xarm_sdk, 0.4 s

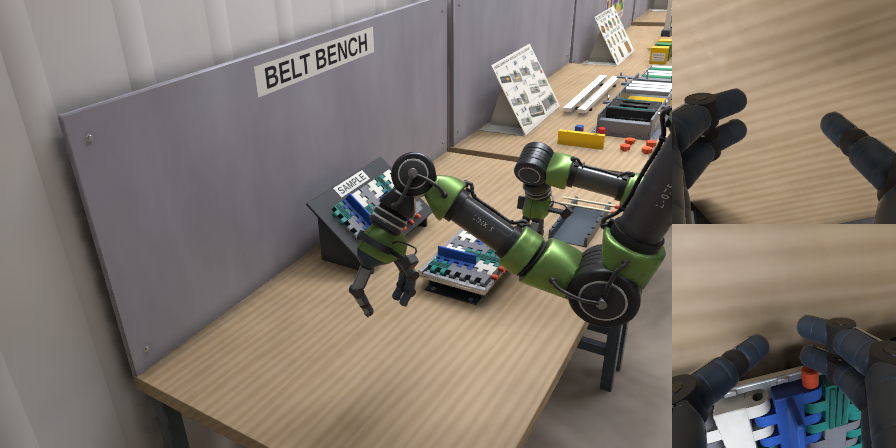R 441 -191 877, 0 25 -97, 1 97 25, 19, tips 0 -19 145, 12 17 147, -12 18 146. L 528 338 1021, 0 0 -100, 43 90 0, 50, tips 0 34 146, 12 -33 147, -12 -33 147. Base. Camera 36 1111 1641, 54 -71 -45, -82 -57 -8
right.set_servo_cartesian([441.3, -190.6, 876.6, 165.3, -0.1, 179.3])
right.set_gripper_position(131)
right.move_thumb(0.0, -18.9, 145.3)
right.move_index(11.5, 17.2, 146.5)
right.move_middle(-11.5, 18.0, 146.5)
left.set_servo_cartesian([528.1, 337.8, 1021.2, -179.9, 0.3, 154.7])
left.set_gripper_position(338)
left.move_thumb(0.0, 34.2, 145.6)
left.move_index(11.5, -33.1, 146.8)
left.move_middle(-11.5, -33.1, 146.6)
base.move(0.0, 0.0, 0.0)

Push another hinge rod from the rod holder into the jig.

right.set_servo_cartesian([428.9, -249.7, 903.2, 167.7, -0.4, 179.6])
right.set_gripper_position(45)
right.move_thumb(0.0, -13.4, 144.1)
right.move_index(11.5, 12.3, 145.1)
right.move_middle(-11.5, 13.1, 145.6)
left.set_servo_cartesian([527.9, 337.7, 1021.4, -179.9, 0.3, 154.7])
left.set_gripper_position(337)
left.move_thumb(0.0, 34.2, 145.5)
left.move_index(11.5, -33.2, 146.7)
left.move_middle(-11.5, -33.2, 146.5)
base.move(-0.1, 0.1, 0.0)
